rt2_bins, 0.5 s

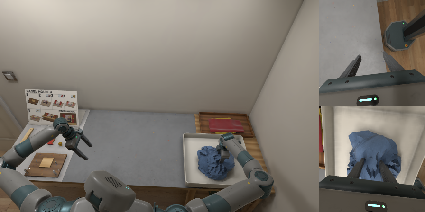R 623 -574 85, 14 -7 -99, -99 -2 -14, 58. L 510 290 245, 1 -34 -94, -100 -1 0, 84. Base. Camera -176 -174 1349, 71 3 -70, 6 -100 2

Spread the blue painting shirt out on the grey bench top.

0 129 129 124 129 127 128 165 128 128 128 128 128 128 87 128 128 128
